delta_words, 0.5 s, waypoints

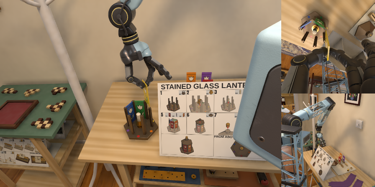R -41 431 650, 15 98 -9, 92 -11 37, 0, tips 0 -12 175, 30 94 176, 0 9 177, -30 100 175. Camera 680, -8 60 80, 99 13 0

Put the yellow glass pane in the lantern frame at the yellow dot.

R down 9 near 1 tipnear 1t500510496i500500500m500484493r500500500
